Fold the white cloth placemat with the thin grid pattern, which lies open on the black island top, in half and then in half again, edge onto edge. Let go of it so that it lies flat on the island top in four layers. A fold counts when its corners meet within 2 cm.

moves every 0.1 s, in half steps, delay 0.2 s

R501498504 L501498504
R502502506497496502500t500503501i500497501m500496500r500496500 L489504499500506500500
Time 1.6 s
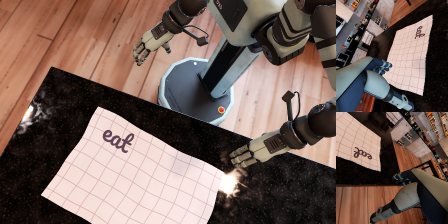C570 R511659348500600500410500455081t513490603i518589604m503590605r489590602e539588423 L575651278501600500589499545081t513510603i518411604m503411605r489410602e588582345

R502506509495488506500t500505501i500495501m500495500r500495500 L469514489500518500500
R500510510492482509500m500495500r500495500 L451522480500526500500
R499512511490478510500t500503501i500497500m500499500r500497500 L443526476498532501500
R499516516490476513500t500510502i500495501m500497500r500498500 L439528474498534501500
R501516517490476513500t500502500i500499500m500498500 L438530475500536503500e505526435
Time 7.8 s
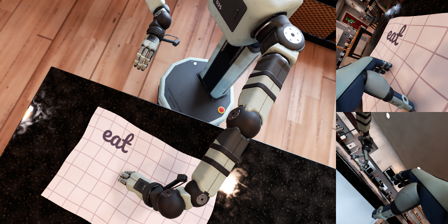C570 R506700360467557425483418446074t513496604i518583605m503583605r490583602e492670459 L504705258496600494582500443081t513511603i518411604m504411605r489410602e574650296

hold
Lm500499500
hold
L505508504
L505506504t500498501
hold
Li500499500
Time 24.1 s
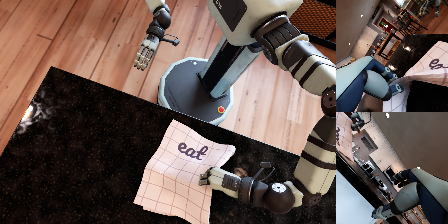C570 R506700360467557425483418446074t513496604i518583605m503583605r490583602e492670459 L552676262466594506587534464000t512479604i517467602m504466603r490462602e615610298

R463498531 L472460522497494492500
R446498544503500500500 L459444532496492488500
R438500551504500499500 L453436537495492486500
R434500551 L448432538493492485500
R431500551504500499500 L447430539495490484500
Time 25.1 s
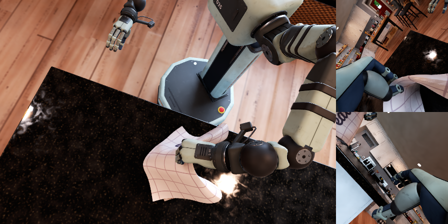C570 R479701379467560427482420442074t513496604i518583605m503583605r490583602e493653480 L531652275486599497596513477000t511479604i517467602m504466603r490462602e600590319

R453508534e509504521 L448472540501466489500
R453508534497500500500 L448472540501466489500
R453508534496500501500 L446472542503466488500
R453506534 L446472542502466486500
R456508532498500501500 L449476542502468486500
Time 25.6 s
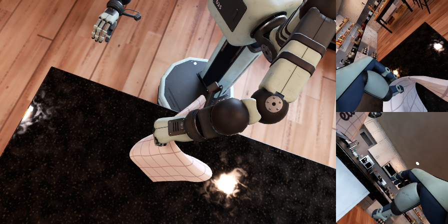C570 R466703388467559426481419444074t513496604i518583605m503583605r490583602e496653486 L517644285499600497600502508000t511479604i517467602m504466603r490462602e590584335

R461506528498500501500 L455478543503466488500
R470506523 L461480541503466488500
R478502517498500501500 L467484543506466488500
R486500511 L474490545508466491500
R494500505 L483494546509466493500
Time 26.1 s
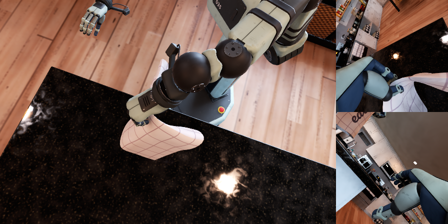C570 R455705396467558425482418445074t513496604i518583605m503583605r490583602e496654488 L504638296511599501592489537000t511479604i517467602m504466603r490462602e581584347

R498498501 L488496547509466493500
L491496547511468491500
R502498499 L491496547511468491500
L491498547510466490500
L493498546508466491500
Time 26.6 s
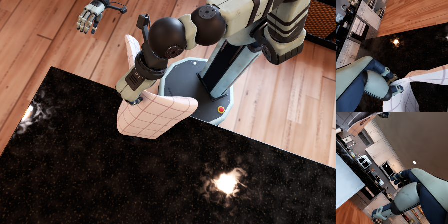C570 R453705397467557425482418445074t513496604i518583605m503583605r490583602e496655488 L499637309517598514575478562000t511479604i517467602m504466603r490462602e576585353

L493500546509466493500
L497500548511466491500
L504502558511470491500
L510504568509474493500
L516508576509478495500
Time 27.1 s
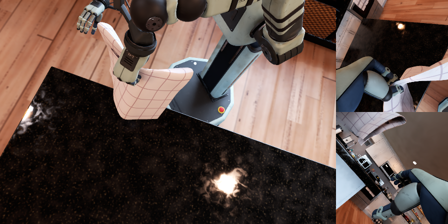C570 R453705397467557425482418445074t513496604i518583605m503583605r490583602e496655487 L497637323518594528551467580000t511479604i517467602m504466603r490462602e573587358

L520508575508480497500
L521508567506482498500
L520506558506486498500
L515506549506488498500
L512506539506490498500
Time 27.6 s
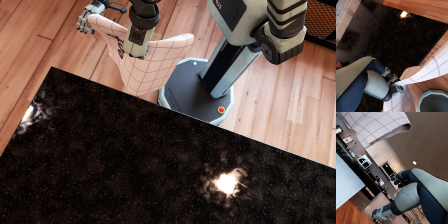C570 R453705397467557425482418445074t513496604i518583605m503583605r490583602e496655487 L500640342515592536534461585000t511479604i517467602m504466603r490462602e576585365

L509502521
hold
hold
hold
hold
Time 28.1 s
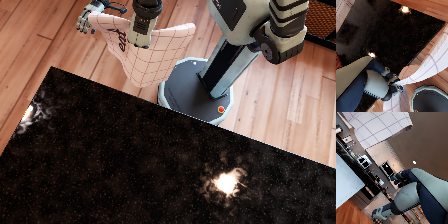C570 R453705397467557425482418445074t513496604i518583605m503583605r490583602e496655487 L502641349514591540529458586000t511479604i517467602m504466602r490462602e579584367

hold
R504498499 L505500496
hold
R503496498 L505498496
hold
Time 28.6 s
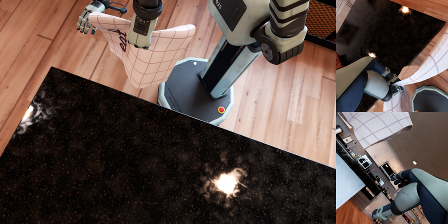C570 R453705397467557425482418445074t513496604i518583605m503583605r490583602e496655487 L502641349514591540529458586000t511479604i517467602m504466603r490462602e579584367

hold
hold
hold
hold
hold
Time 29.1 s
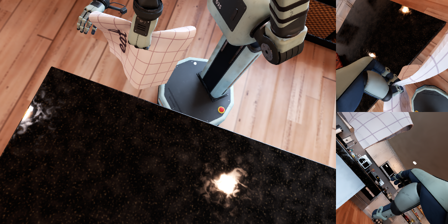C570 R453705397467557425482418445074t513496604i518583605m503583605r490583602e496655487 L502641348514591540529458586000t511479604i517467602m504466603r490462602e579584367

hold
hold
hold
hold
hold
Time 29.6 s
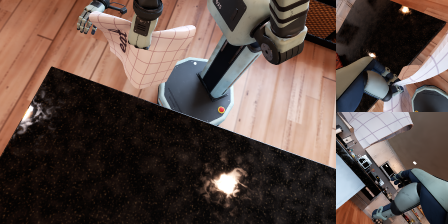C570 R453705397467557425482418445074t513496604i518583605m503583605r490583602e496655487 L502641348514591540529458586000t511479604i517467602m504466603r490462602e579584367

hold
hold
hold
hold
hold
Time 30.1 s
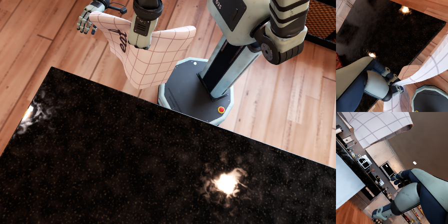C570 R453705397467557425482418445074t513496604i518583605m503583605r490583602e496655487 L502641348514591540529458586000t511479604i517467602m504466603r490462602e579584367

hold
hold
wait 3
L507512509
L510526520503500500500
L513540530504500499500
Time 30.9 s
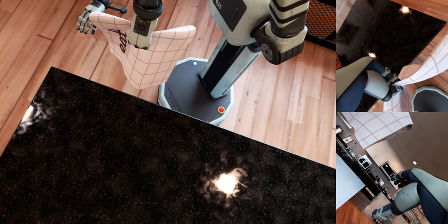C570 R453705397467557425482418445074t513496604i518583605m503583605r490583602e496655487 L502641348514591540529458586000t511479604i517467602m504466603r490462602e579584367

L515548529506500498500
L512560521
L507570509
L503574500e475508484
L501574494e471510469
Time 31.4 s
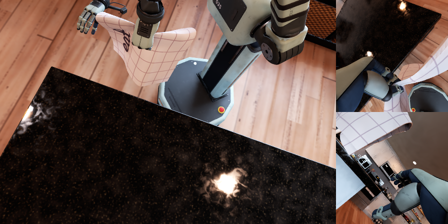C570 R453705397467557425482418445074t513496604i518583605m503583605r490583602e496655487 L504652355515589543528455585000t511479604i517467602m504466602r490462602e579584368

L498570484e467516467
L495566471501498502500
L491560459
L486554450
L483542439500500500500
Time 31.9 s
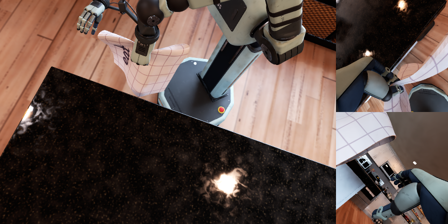C570 R453705397467557425482418445074t513496604i518583605m503583605r490583602e496655487 L503671352515589543528455585000t511479604i517467602m504466602r490462602e572587362

L481530433
L480520429503500500500
R504498499 L479516428
L482514431504500499500
L484514437504500499500
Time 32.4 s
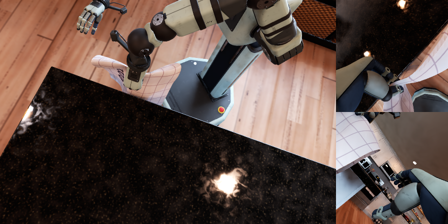C570 R453705397467557425482418445074t513496604i518583605m503583605r490583602e496655487 L498682337515589544528454584000t511479604i517467602m504466602r490462602e564594353

L486514445504500499500
L487512454
L494506472
hold
L504496499
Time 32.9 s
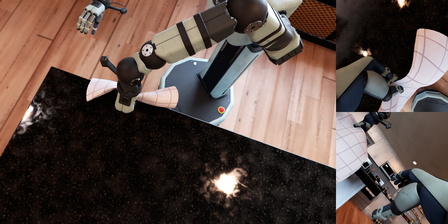C570 R453705397466557425482418445074t513496604i518583605m503583605r490583602e496655487 L493686322516587547527450582000t511479604i517467602m504466603r490462602e558601344

hold
hold
hold
hold
hold
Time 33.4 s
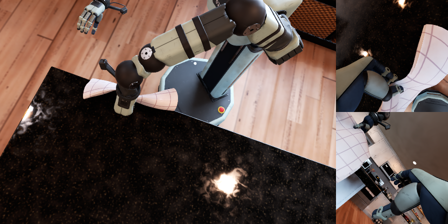C570 R453705397466557425482418445074t513496604i518583605m503583605r490583602e496655487 L493686320516587547528451582000t511479604i517467602m504466603r490462602e558602343

hold
hold
hold
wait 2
L499508483502498499500
L493518465502496499500
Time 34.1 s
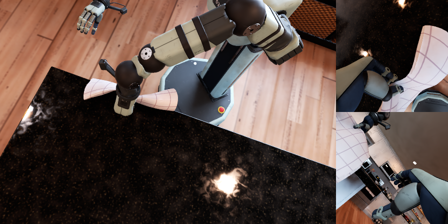C570 R453705397467557425482418445074t513496604i518583605m503583605r490583602e496655487 L493686320516587547528451582000t511479604i517467602m504466603r490462602e558602343

L488528449500494500500
L488532439498492501500
L490532435498490501500
L493530432501488502500
L494530431501486502500
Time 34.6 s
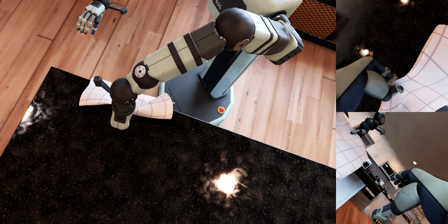C570 R453705397467557425482418445074t513496604i518583605m503583605r490583602e496655487 L490693309514587548523450584000t511479604i517466602m504466603r490462602e554608338

L499528430498484501500
L508522428498482501500i497516490
L520516428500478500500
L530512428500474500500
L536510432498474501500
